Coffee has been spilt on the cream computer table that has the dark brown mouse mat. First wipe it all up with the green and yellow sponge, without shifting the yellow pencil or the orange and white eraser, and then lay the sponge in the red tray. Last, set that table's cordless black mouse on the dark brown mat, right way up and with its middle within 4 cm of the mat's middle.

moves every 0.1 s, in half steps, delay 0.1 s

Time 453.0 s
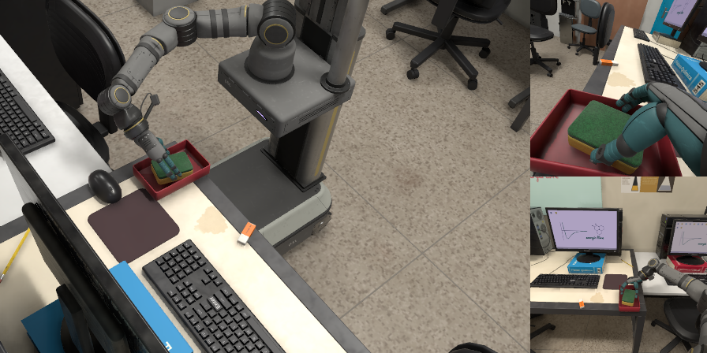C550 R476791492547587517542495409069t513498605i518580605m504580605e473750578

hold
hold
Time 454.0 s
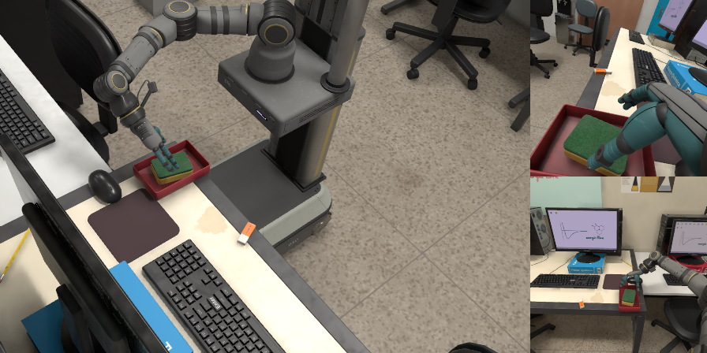C550 R474782491547587516539496408080t513492604i518588605m504587606e473744577

R430490473511574529500e501448534
R428496475510576531500
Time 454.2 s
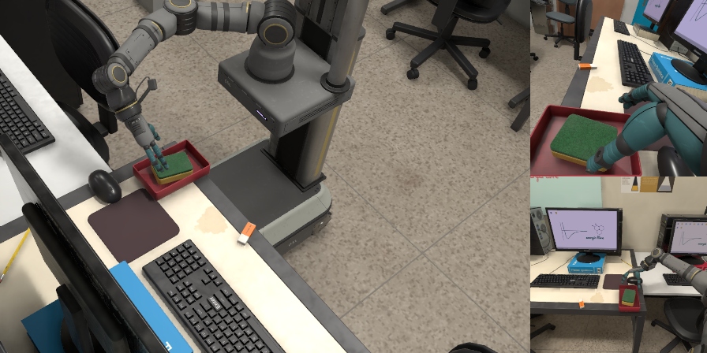C550 R468779489543590510523500403080t513490603i518589604m504589605e473741580

R428496472510578531500
R428498472508578532500
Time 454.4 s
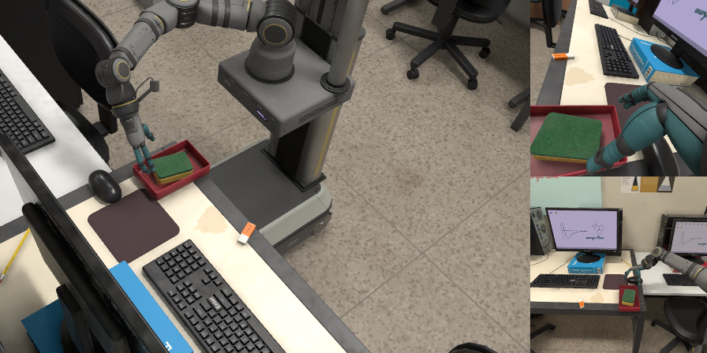C550 R462779487538592506503505400080t513489603i518589604m504589605e473737582

R429498470510578534500
R431498472511578532500e523416472
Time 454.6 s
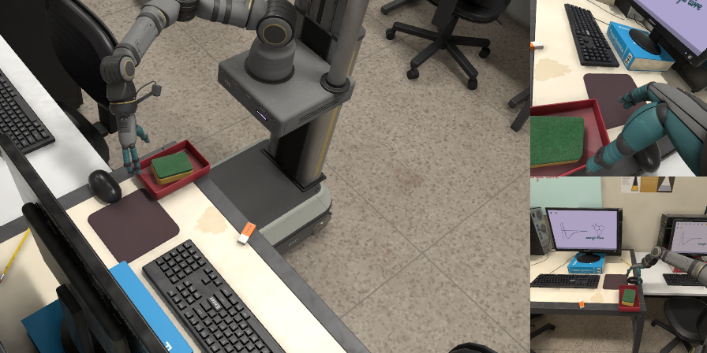C550 R456779485531595501482507402080t513489603i518589604m504589605e473732583

R429498470511578532500e529420453
R429498470510578531500e533428438
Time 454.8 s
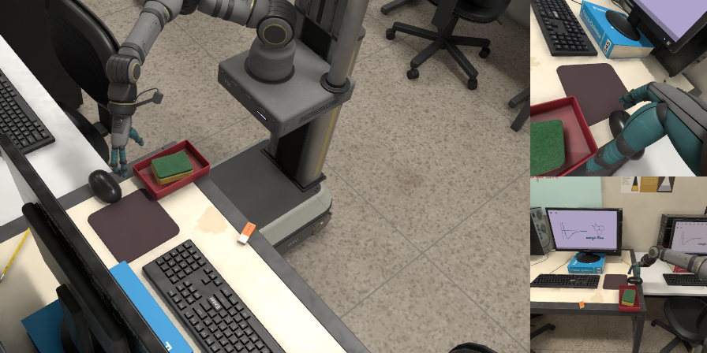C550 R452779483525597499467508406080t513489603i518589604m504589605e475725581

R431498469508576532500e537438425
R439496471508566529500e534456425
